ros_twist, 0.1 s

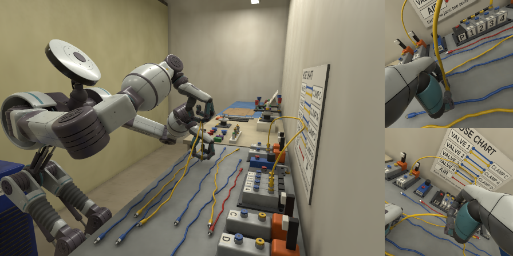R 760 29 237, 4 0 -100, 100 0 4, 0, tips 24 48 134, 28 67 136, 9 56 79. L 728 182 21, -3 -11 -99, -99 -15 5, 0, tips 24 -43 132, 27 -70 135, 9 -55 80. Base. Camera 1027 -892 433, -30 93 -22, 95 32 1

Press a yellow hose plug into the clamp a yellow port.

right_twist: {linear: {x: 0.051, y: 0.082, z: 0.020}, angular: {x: -0.07, y: -0.04, z: -0.10}}
right_gripper: {position: 0.000}
right_thumb: {thumb_x: 0.000, thumb_y: 0.000, thumb_z: 0.000}
right_index: {index_x: 0.000, index_y: 0.000, index_z: 0.000}
right_middle: {middle_x: 0.000, middle_y: 0.000, middle_z: 0.000}
left_twist: {linear: {x: 0.043, y: 0.037, z: 0.121}, angular: {x: -0.07, y: -0.05, z: 0.05}}
left_gripper: {position: 0.000}
left_thumb: {thumb_x: 0.000, thumb_y: 0.000, thumb_z: 0.000}
left_index: {index_x: 0.000, index_y: 0.000, index_z: 0.000}
left_middle: {middle_x: 0.000, middle_y: 0.000, middle_z: 0.000}
cmd_vel: {linear: {x: 0.000, y: 0.000}, angular: {z: 0.00}}
